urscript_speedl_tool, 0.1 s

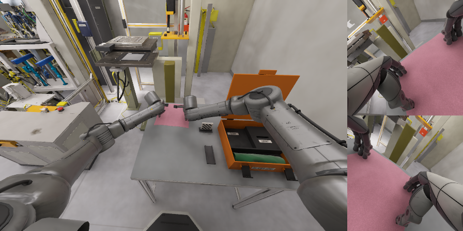R 92 615 638, 0 100 2, 12 -2 99, 77, tips 11 4 134, 25 98 136, 6 97 135, -11 99 132. L -97 615 670, 0 100 2, -13 2 -99, 77, tips 11 -4 134, 25 -97 136, 7 -98 135, -11 -98 131. Base. Camera 1450, 0 70 71, 100 0 0

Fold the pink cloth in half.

speedl(in_tool([0.001, 0.014, -0.002, 0.00, 0.00, 0.00]), a=5) # right
rq_move(110) # right
set_thumb([0.000, 0.017, -0.001]) # right
set_index([0.000, -0.021, 0.000]) # right
set_middle([0.000, -0.014, 0.000]) # right
set_ring([0.000, -0.021, 0.000]) # right
speedl(in_tool([-0.003, -0.006, 0.001, 0.00, 0.00, 0.00]), a=5) # left
rq_move(109) # left
set_thumb([0.000, -0.019, 0.009]) # left
set_index([0.000, 0.000, 0.000]) # left
set_middle([0.000, 0.000, 0.000]) # left
set_ring([0.000, 0.011, 0.000]) # left
set_base([0.000, 0.000, 0.00])
